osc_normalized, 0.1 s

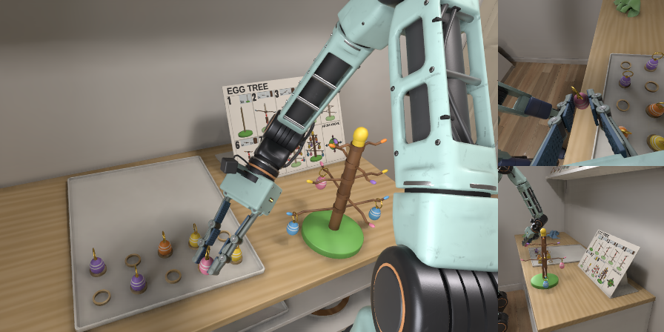R 355 109 898, -29 66 -69, 92 40 0, 27. Base. Camera -60 279 1424, 72 -41 -57, -45 -89 7

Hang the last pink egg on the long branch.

[-0.076, -0.120, 0.027, 0.000, 0.001, -0.102, 0.75, 0.000, 0.000, 0.000]
